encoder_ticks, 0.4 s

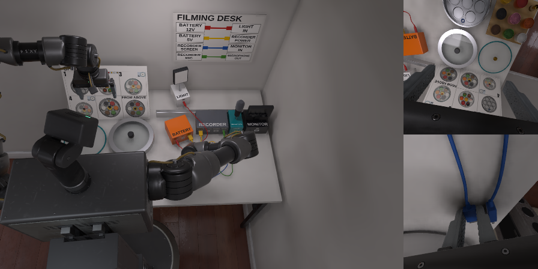R joints 50 53 -107 123 -45 -28 23, 218 -238 16, -17 30 -94, -87 -49 0, 19. L joints 131 2 -106 98 -69 39 -172, 457 10 475, 0 0 -100, 0 100 0, 110. Torso joints 942. Base. Camera -247 -240 1381, 49 -12 -87, -11 -99 8
2616,2649,827,3447,1538,1735,2310,19,3539,2066,839,3161,1263,2488,88,110,942,0,0,2048

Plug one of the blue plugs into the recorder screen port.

2686,2735,850,3533,1526,1776,2467,10,3540,2066,840,3162,1263,2488,90,110,941,0,0,2048
